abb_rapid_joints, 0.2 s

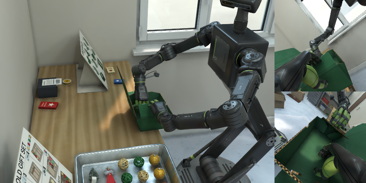R joints 50 31 -62 82 85 -65 -53, 473 -73 818, 1 0 -100, 1 100 0, 42, tips 15 18 124, 21 76 125, 4 75 125, -13 76 122, -28 78 110. L joints 68 51 -100 89 -8 43 66, 436 91 892, 3 -62 -79, -4 78 -62, 64, tips 15 -8 125, 21 -86 126, 4 -87 126, -13 -86 122, -27 -88 109. Torso joints 443. Base. Camera 805 1357 1791, -17 -85 -51, -98 19 2
T_ROB_R: MoveAbsJ [49.7,30.8,-61.9,82.3,84.7,-64.9,-53.4], vmax, fine, tool0;
T_ROB_R: g_MoveTo 42.3;
T_ROB_R: Set_thumb [15.3,18.3,124.5];
T_ROB_R: Set_index [21.2,75.8,125.4];
T_ROB_R: Set_middle [4.5,75.4,125.0];
T_ROB_R: Set_ring [-12.7,76.1,121.8];
T_ROB_R: Set_little [-27.9,78.1,109.6];
T_ROB_L: MoveAbsJ [68.0,51.2,-100.0,89.1,-7.6,43.1,66.2], vmax, fine, tool0;
T_ROB_L: g_MoveTo 64.0;
T_ROB_L: Set_thumb [14.5,-7.6,124.5];
T_ROB_L: Set_index [21.0,-85.8,125.6];
T_ROB_L: Set_middle [4.3,-87.4,125.5];
T_ROB_L: Set_ring [-12.9,-86.0,121.5];
T_ROB_L: Set_little [-27.4,-88.2,109.5];
Set_torso [442.9];
Set_base [0.0,0.0,0.0];

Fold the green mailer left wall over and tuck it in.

T_ROB_R: MoveAbsJ [48.7,30.6,-62.1,81.3,84.7,-64.3,-54.6], vmax, fine, tool0;
T_ROB_R: g_MoveTo 41.8;
T_ROB_R: Set_thumb [16.2,19.5,124.8];
T_ROB_R: Set_index [21.6,77.1,125.7];
T_ROB_R: Set_middle [4.5,75.5,125.0];
T_ROB_R: Set_ring [-12.6,76.1,121.1];
T_ROB_R: Set_little [-27.6,77.5,109.6];
T_ROB_L: MoveAbsJ [69.5,50.6,-101.6,89.7,-9.2,41.2,68.1], vmax, fine, tool0;
T_ROB_L: g_MoveTo 62.1;
T_ROB_L: Set_thumb [14.7,-7.7,124.6];
T_ROB_L: Set_index [21.0,-85.7,125.6];
T_ROB_L: Set_middle [4.3,-83.4,125.5];
T_ROB_L: Set_little [-27.4,-88.3,109.4];
Set_base [-0.1,0.1,0.0];
